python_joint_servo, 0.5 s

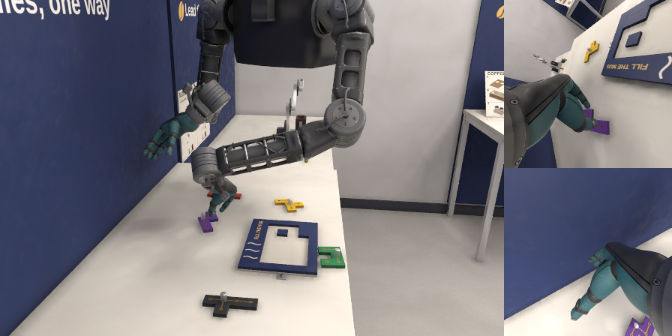R joints 3 11 -47 118 -40 -108 150, 437 -118 238, 74 8 -67, -11 -97 -24, 96, tips 15 -12 123, 21 106 124, 4 106 125, -13 107 122. L joints 33 20 -64 77 81 -89 -143, 353 25 66, 0 -41 -91, 100 1 0, 14, tips 15 -27 125, 15 -67 125, 6 -43 74, -10 -40 66. Torso joints 528. Base. Camera 1133 775 589, -73 -59 -34, -62 78 -1
right.servo_j([0.047, 0.188, -0.812, 2.064, -0.705, -1.891, 2.612])
right.gripper.move(0.096)
right.move_thumb(0.015, -0.012, 0.123)
right.move_index(0.021, 0.106, 0.124)
right.move_middle(0.004, 0.106, 0.125)
right.move_ring(-0.013, 0.107, 0.122)
left.servo_j([0.573, 0.355, -1.119, 1.339, 1.417, -1.561, -2.503])
left.gripper.move(0.014)
left.move_thumb(0.015, -0.027, 0.125)
left.move_index(0.015, -0.067, 0.125)
left.move_middle(0.006, -0.043, 0.074)
left.move_ring(-0.010, -0.040, 0.066)
torso.move(0.528)
base.move(0.000, 0.000, 0.000)

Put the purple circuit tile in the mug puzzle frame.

right.servo_j([0.048, 0.187, -0.812, 2.062, -0.706, -1.891, 2.613])
left.servo_j([0.572, 0.212, -1.166, 1.279, 1.343, -1.503, -2.432])
left.move_ring(-0.010, -0.041, 0.066)
